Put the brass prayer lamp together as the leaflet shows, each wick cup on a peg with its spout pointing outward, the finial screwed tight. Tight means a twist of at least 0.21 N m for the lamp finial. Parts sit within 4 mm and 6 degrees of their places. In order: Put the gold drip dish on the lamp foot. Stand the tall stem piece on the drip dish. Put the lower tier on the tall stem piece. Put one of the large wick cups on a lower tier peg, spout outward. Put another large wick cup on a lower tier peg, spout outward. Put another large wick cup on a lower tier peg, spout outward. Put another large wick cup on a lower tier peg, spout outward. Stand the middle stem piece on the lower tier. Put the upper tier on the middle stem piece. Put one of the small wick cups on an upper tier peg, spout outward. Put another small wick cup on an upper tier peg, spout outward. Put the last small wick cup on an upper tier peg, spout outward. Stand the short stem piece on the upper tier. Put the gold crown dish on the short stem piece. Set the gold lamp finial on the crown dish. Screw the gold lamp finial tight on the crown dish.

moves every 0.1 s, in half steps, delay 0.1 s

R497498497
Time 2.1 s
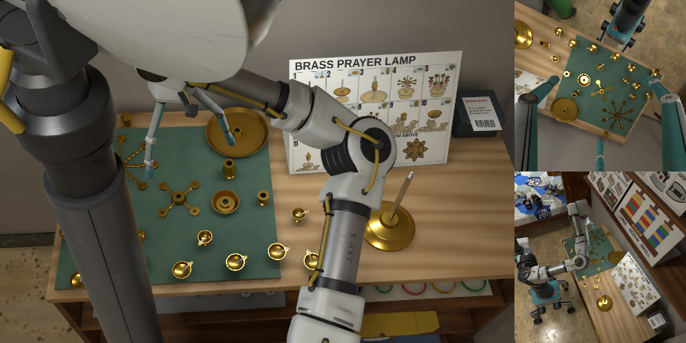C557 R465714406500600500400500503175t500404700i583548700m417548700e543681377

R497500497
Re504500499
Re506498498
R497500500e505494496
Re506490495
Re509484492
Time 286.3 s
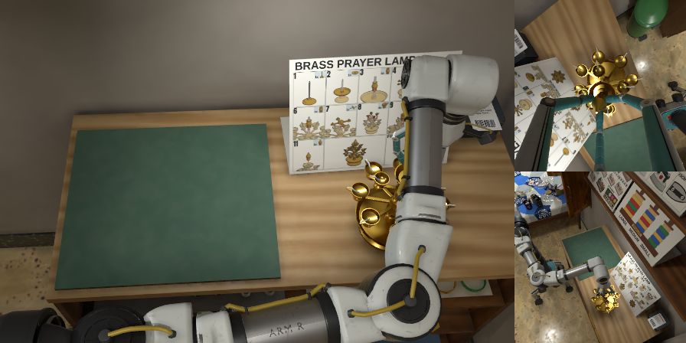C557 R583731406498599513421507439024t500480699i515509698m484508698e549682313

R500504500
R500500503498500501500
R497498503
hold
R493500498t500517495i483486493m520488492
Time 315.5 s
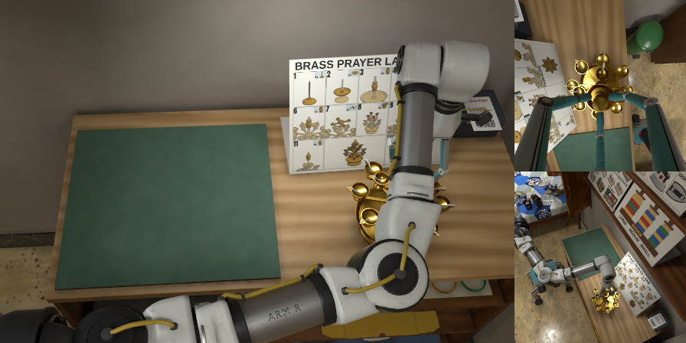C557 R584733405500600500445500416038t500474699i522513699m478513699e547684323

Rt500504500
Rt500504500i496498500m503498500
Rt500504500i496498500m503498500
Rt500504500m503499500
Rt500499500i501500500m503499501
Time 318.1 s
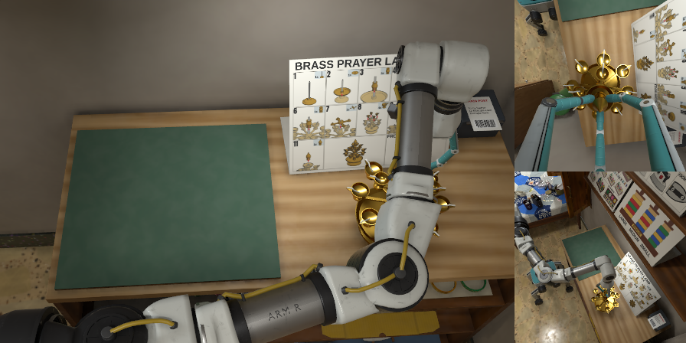C557 R584733406500600499563501577024t500481699i516509699m484509699e547684324

R496496495502648499500
R497496497500648500500
R496496498500646500500
R496496498500646500500e496500508
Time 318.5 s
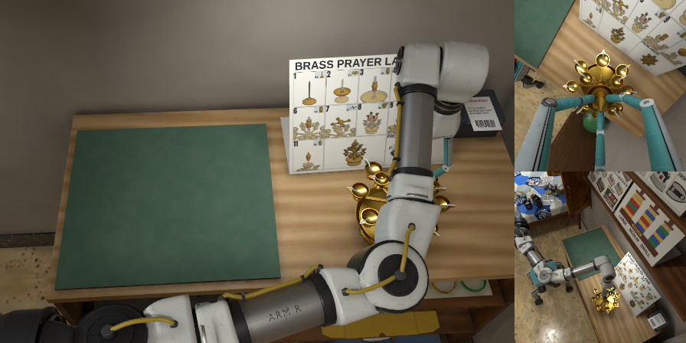C557 R584733405500600500600500508025t500481699i516509699m484509699e547684323

R495496497500646500500
R496496495500648500500
R497496497500648500500
R497496497500648500500
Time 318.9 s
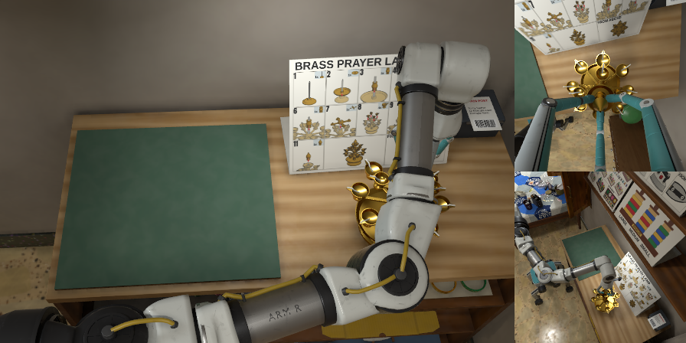C557 R584733405499600500576500435024t500481699i516509699m484509699e547684323

R496496498500640500500
R495496497502604499500
hold
hold
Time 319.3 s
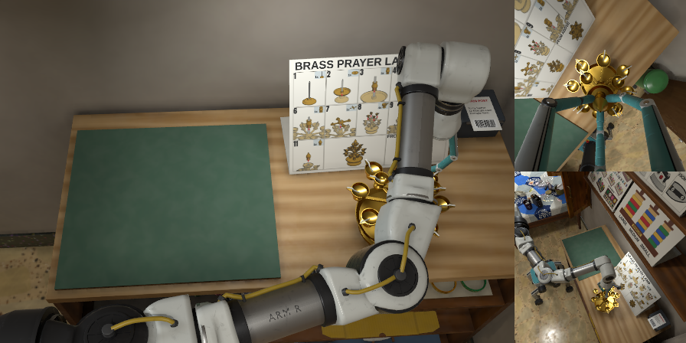C557 R584733406500600500516500401025t500481699i516509699m484509699e547685323

hold
R497496497
Ri483491494m513491495
Rt500505499i492496498m506495498
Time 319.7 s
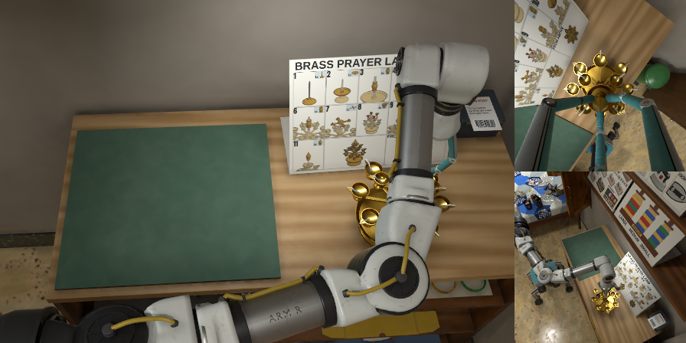C557 R584733405500600500510500401025t500481699i516509699m484509699e547685323

R496494498t500501500i501500500m501500500
Rt500499500m499501500
R496494498t500499500i501501500m499501500
R497494497500476500500t500498500i501501500m498501500
R497496497500434500500t500497500i502501500m498501500
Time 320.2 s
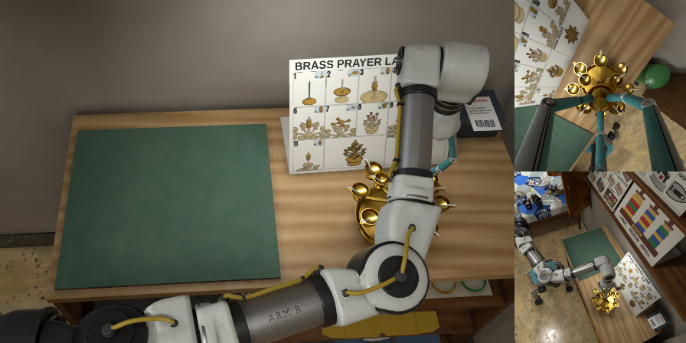C557 R584733406500600500510500401028t500480699i518511700m482511699e547685323

R497496497500394500500t500497500i503501500m497501500e498498510
R496498495500368500500t500497500i503502500m498501500
R496496495500358500500t500498500m498501500
R496496495500354500500t500498500
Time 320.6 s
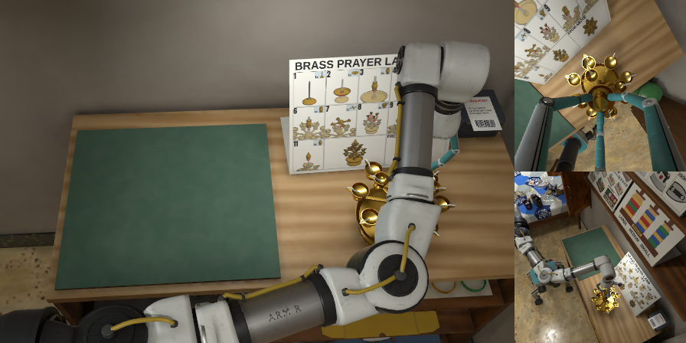C557 R584733406500600500552500415035t500476699i521512700m480512699e547684323

R497496497500352500500i501500500m499501500
R497496497500352500500
R497496497500352500500
R497498497500354500500m499500500e498496507
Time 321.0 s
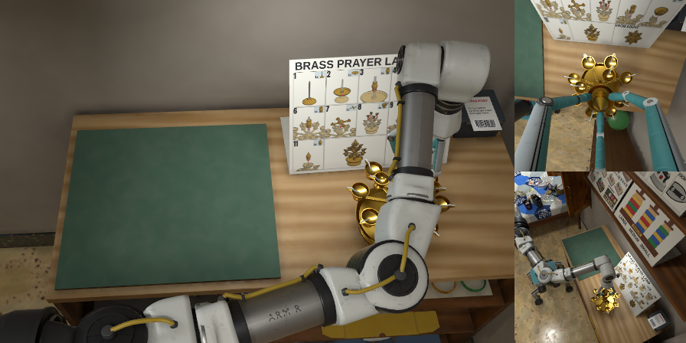C557 R584733405500600500598500478038t500474699i522513700m478513699e547684323

R496498498500354500500
R496496498500354500500
R496496498500352500500
R497496497500352500500
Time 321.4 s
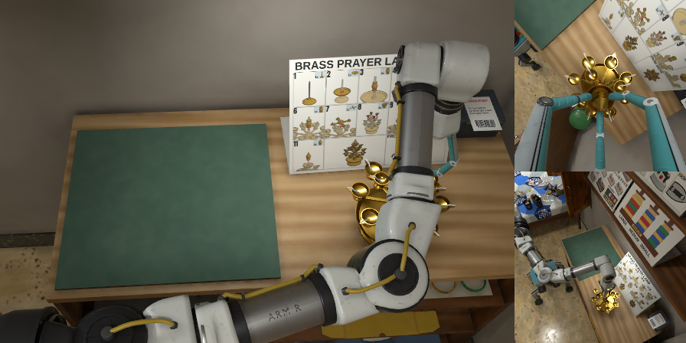C557 R584733405500600500584500554039t500474699i523513700m478513699e547684323

R497498497500352500500
R497496497500352500500
R497496497500354500500
R497496497500354500500
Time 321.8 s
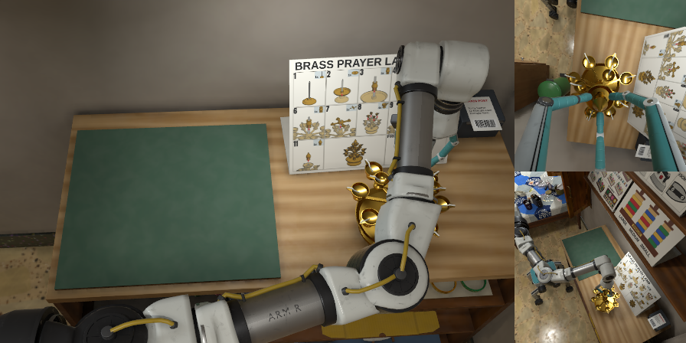C557 R584733406500600500519500598039t500474699i523513700m477513699e547684323

R497498497500354500500
R496498495500352500500
R496496495500352500500e500496503
R495496497500352500500
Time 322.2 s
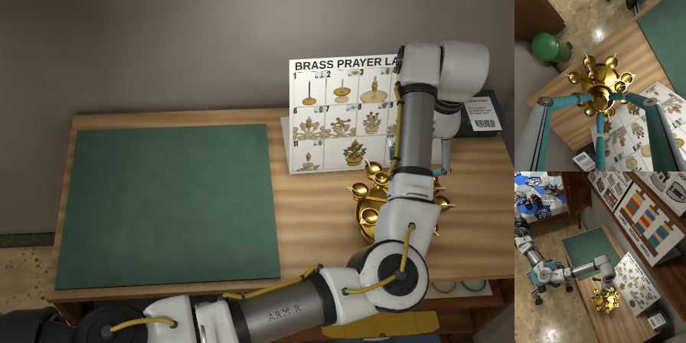C557 R584733405500600500435500576039t500474699i523513700m477513699e547684323

R496496498500352500500
R497496497500354500500
R499496498500354500500
R497496497500354500500
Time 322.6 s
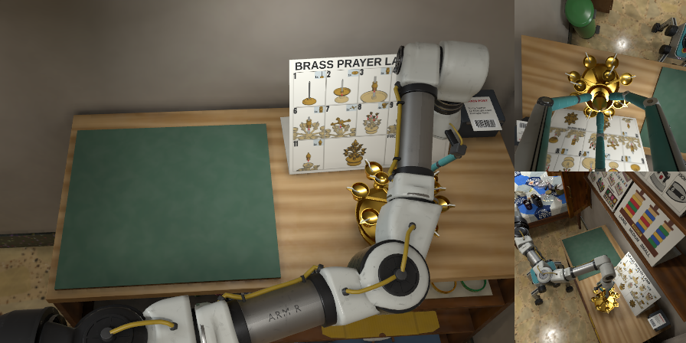C557 R584733405500600500401500516039t500474699i523513700m477513699e547683323

R497496497500352500500
R496498498500352500500
R497498497500376500500
R497498497500420500500
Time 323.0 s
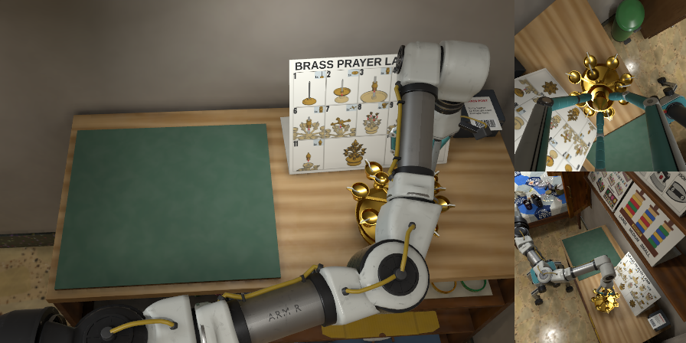C557 R584733405500600500420500440039t500474699i523513700m477513699e547684323

hold
hold
Rt500505500i495497499m504498500
Rt500509500m508495500
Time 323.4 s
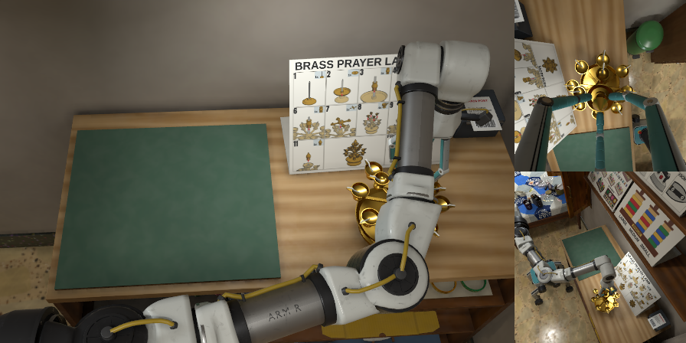C557 R584733405500600500445500417039t500474699i523513700m477513699e547684323

Rt500504500i495498500m504498500
Ri496498500m504498500
Rt500499500m499500500
Rt500506499i494496498m507496498
R496496498t500517495i482489493m520489493
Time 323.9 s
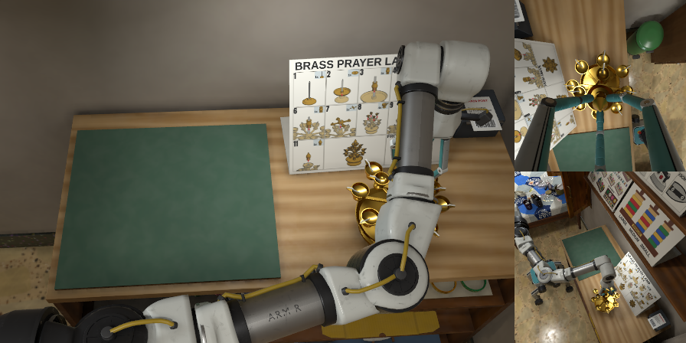C557 R584733405500600500445500417027t500480699i517510699m482510699e547684323

Rt500524491i471484487m530483487
Rt500523491i471484487
Rt500522492
R495498497i471483487m529483486
R495502497t500523492i470483486m530482486
R495504497502520499500
R495504497502560499500t500525490i468482484m533481484
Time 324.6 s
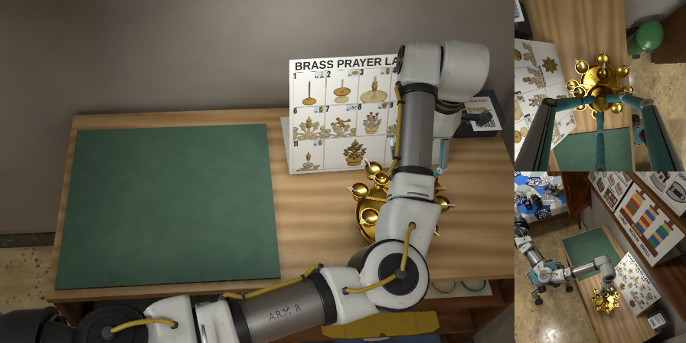C557 R584733406500600500445500417023t500482698i516509699m484509699e547684323

R495504497500600500500i467482484e500498503
R497504497500626500500i466483484
R497504497501636502500i466485485m531480485
R497504497500638500500
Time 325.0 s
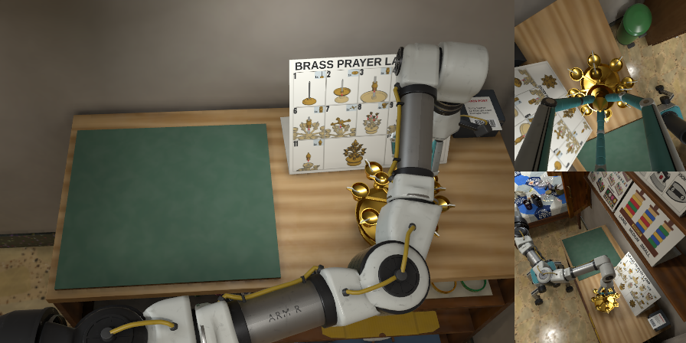C557 R584733406500600500416500446023t500482698i517507698m485510698e547683323

R497504497500640500500
R496504498500640500500
R496502498500640500500
R496502498500640500500
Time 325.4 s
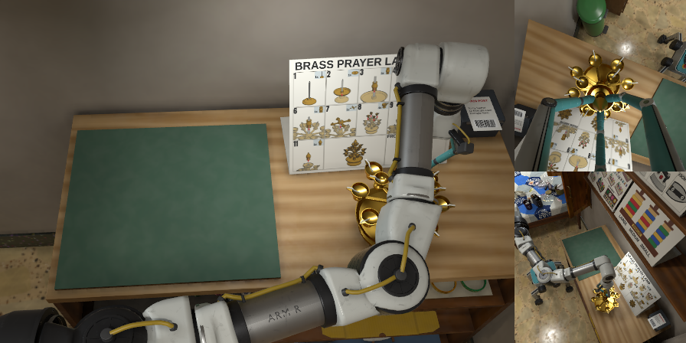C557 R584733405500600500402500517023t500482698i516508698m485509698e547684323

R496502498500640500500
R496502498500640500500
R496502498500640500500e498498504
R496502498500640500500
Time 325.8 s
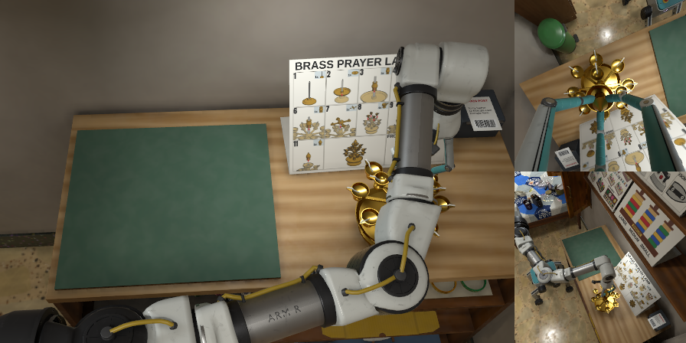C557 R584733405500600500440500580023t500482698i516508698m485509698e547684323

R496502498500640500500
R496502498500640500500t500525491i466485485m532479485
R496502498500640500500
R497502497500640500500
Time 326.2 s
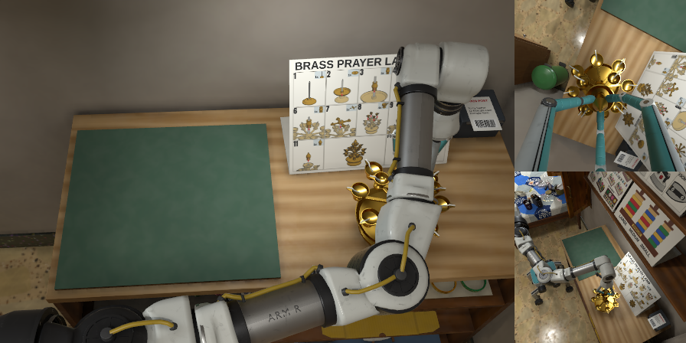C557 R584734405500600500511500599023t500482698i516509698m484509699e547684323

R497502497500640500500
R497502497500640500500
R497502497500630500500
R497502497500612500500
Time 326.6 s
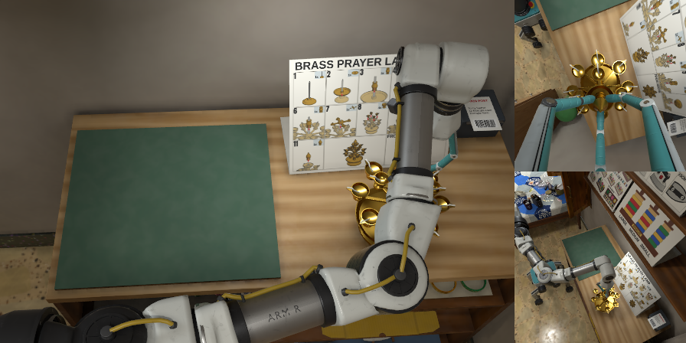C557 R584734405500600500576500565023t500482698i516509698m484510699e547684323

R497502497500596500500
R497502497500584500500i465486485m531478484
R496502498500580500500e499498506
R496502498500580500500i464488484m530477484
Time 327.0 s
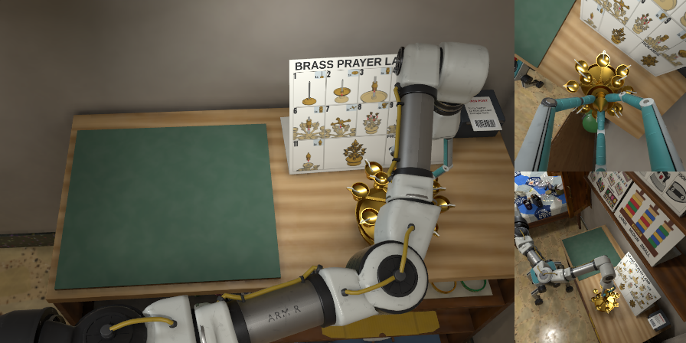C557 R584734405500600500599500514023t500483698i517508699m486511699e547685323

R497502497500580500500
R497502497500580500500
R499502498500578500500i463489484m528475484
R499502498500578500500
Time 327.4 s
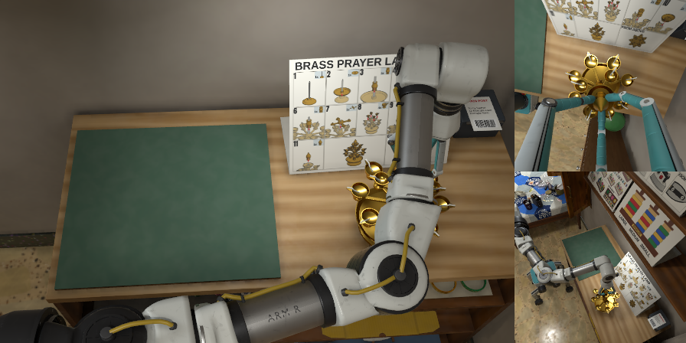C557 R584734405500600500596500472023t500483698i518507698m487512698e547684323

R499502498500566500500i461492484m526473485
R499502498500546500500
Rt501524492i460494484m525471485
hold
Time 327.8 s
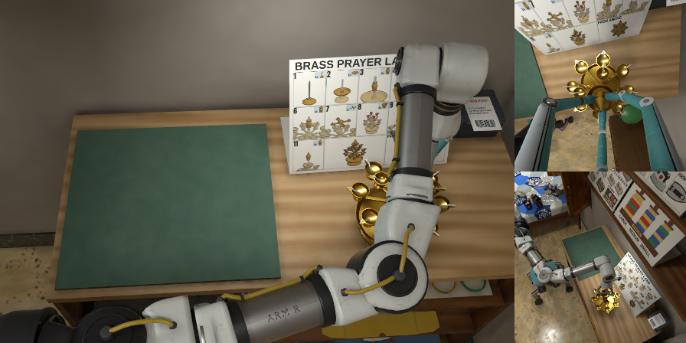C557 R584734405500600500581500441023t500483698i518506698m488513698e547684323

Rt501524491i459494483m524469484
Rt501524491i459495483m524468484
hold
Rt501524491i459497484m524467484
R496500495500506500500
R496500495500522500500t501524492i459498484m523465484
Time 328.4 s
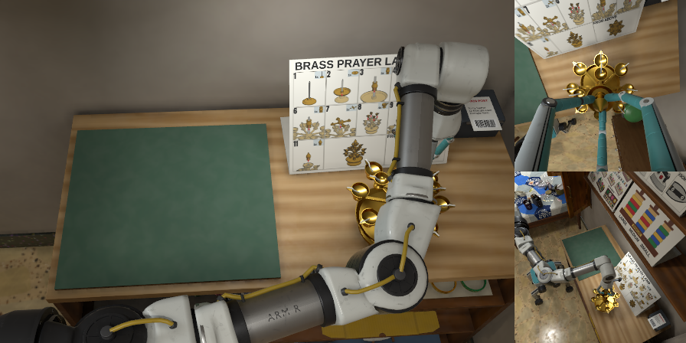C557 R584734406500600500578500438023t500483698i517506698m487513698e547684323

R496500495500542500500
R496502495500558500500t501524492i458498484m522464484
R496502495500566500500t501524492m522464484
R496502495500570500500t501524491m522463483
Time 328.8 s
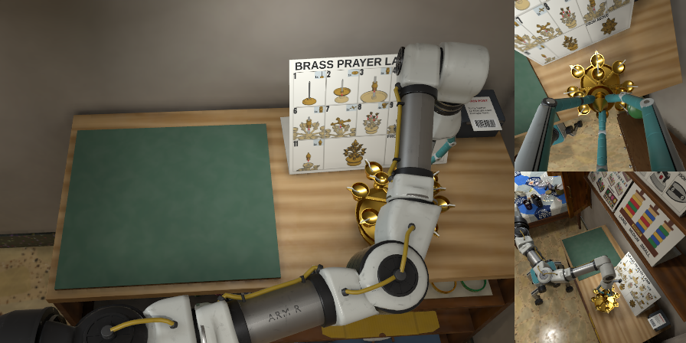C557 R584734406500600500567500426023t500482698i516508698m487513698e547684323

R496500495500568500500t501524491i459497484
R495500497500552500500t501525491i459498484m521462484
Rt501525491m521461484
Rt501526491i473486488m519462484
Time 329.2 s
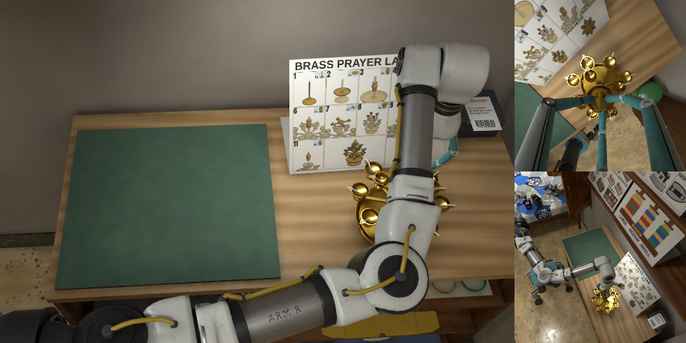C557 R583734405499600500537500407021t500483698i489515690m485503698e547685323

Rt500521493i507482502m524504494
R506498488t500515497i517489509m517511499
Rt500510498i522493510m511513501
Rt500507499i524495510m506512502
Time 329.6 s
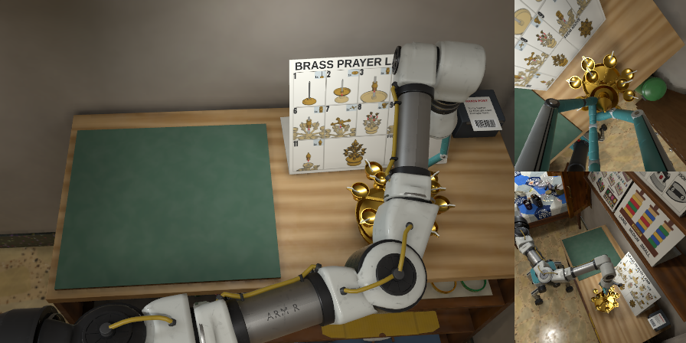C557 R583734407500600501534501406019t500488697i479507686m493488693e547685323

Rt500505499i525496509m503513502
Rt500502500i524497509m501513503
Rt500501500i524498508m500513503
Rt500501500i524498508m499512503
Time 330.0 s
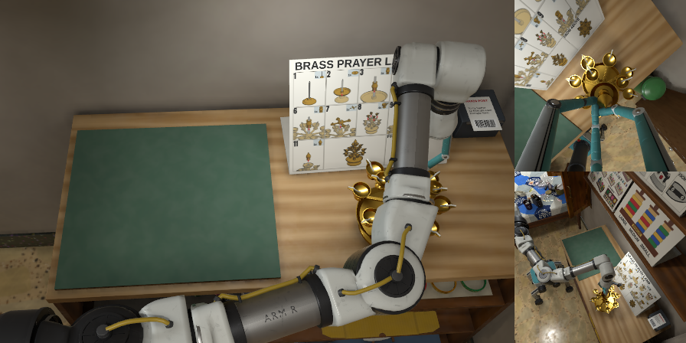C557 R582733406500600501533501406012t500488699i486508691m492493695e547685323

R506504498t500500499i522498507m497510503
R497500500i521497506m497508502
R493498501t500501500
R487494500t500501500
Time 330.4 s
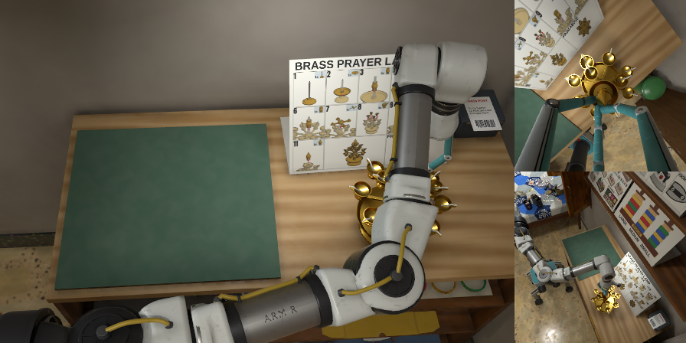C557 R582733405500600500533500406013t500486699i493511693m488503699e547685323

R487490500t500501500
R484484500t500498500i517497505m499503500
R486478499
R489472499t500497501i517498505m498502501
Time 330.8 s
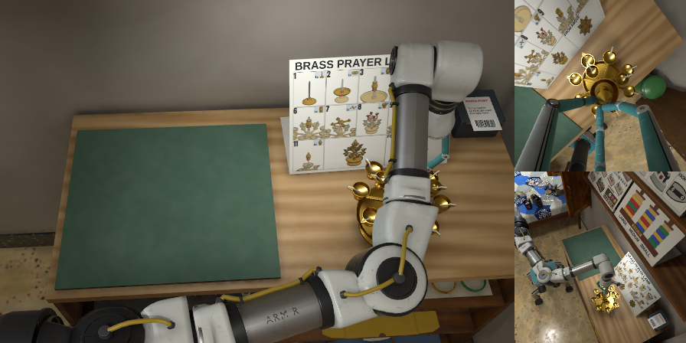C557 R581732405500600500533500406013t500486699i498512696m488506699e547685322

R492464499i518496504
R493458501i518494503
R496458501i517492503
R498460501i514493502e494492518
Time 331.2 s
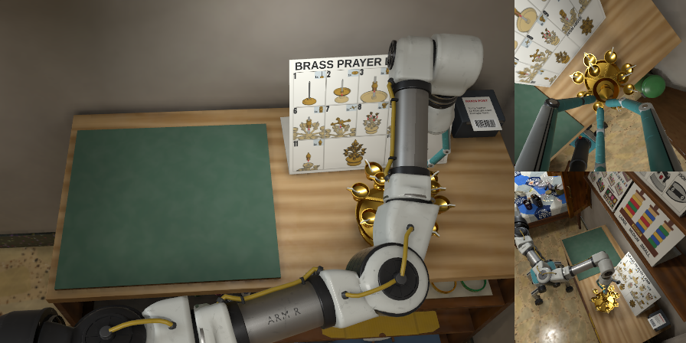C557 R579728405500600500533500406020t500483700i510514699m486508700e547684323

R500466500t500495500i517494501m496502500e494490515
R502476499t500490500i521498500m491505500
R500484497t500487500i515504499m488507500
R501490494i501507499
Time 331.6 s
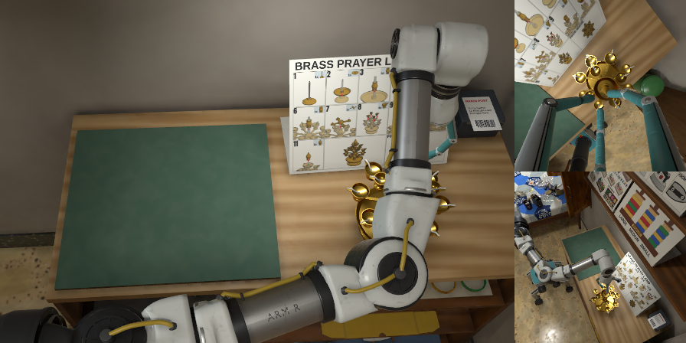C557 R579723406500600500533500406035t500478700i529507701m482510700e546682325

R502494496500476500500i493505499
R505496496500434500500i492503499
R506498498500392500500
R507498497500366500500m500500499
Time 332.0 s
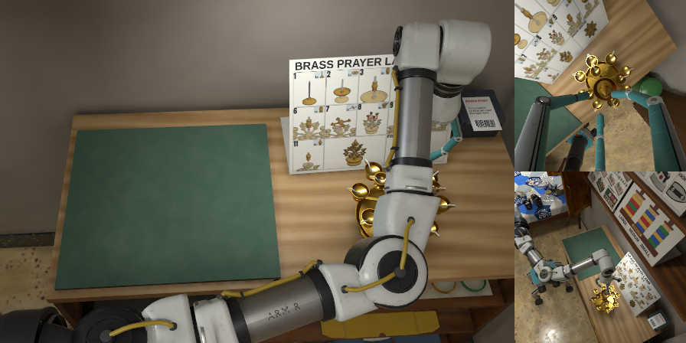C557 R580722405500600500543500410049t500469700i528515699m474515700e546682325

R507500497500356500500
R507502497500354500500
R507502497500352500500
R507502497500352500500
